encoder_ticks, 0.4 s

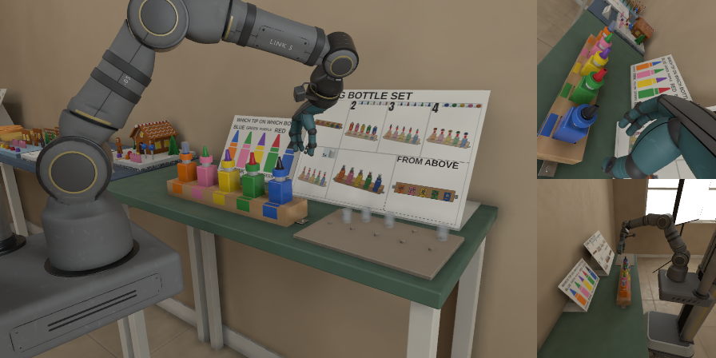R joints 21 28 -4 80 39 82 -108, 494 -83 157, 0 0 -100, 28 96 0, 39, tips 13 13 104, 20 65 105, 5 65 105. Torso joints 509. Base. Camera -98 -661 329, 62 74 -28, 76 -65 -4
2290,2361,2000,2958,2490,2976,823,39,13,13,104,20,65,105,5,65,105,509,0,0,2048

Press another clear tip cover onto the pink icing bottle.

2369,2581,1996,2766,2480,3021,715,39,13,13,104,20,65,105,5,64,105,509,0,0,2048
